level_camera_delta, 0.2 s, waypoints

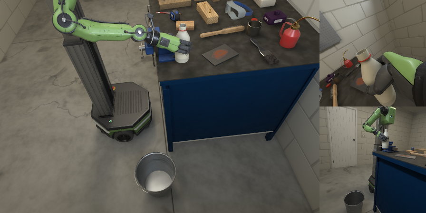R 70 594 850, 64 50 58, 67 -1 -74, 51, tips 16 12 124, 20 75 125, 3 80 125, -13 81 121. Camera 1644, -6 78 62, 100 8 0

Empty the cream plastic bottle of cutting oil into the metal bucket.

R495500467497496499485t499534493i500478495m501486497r500495500
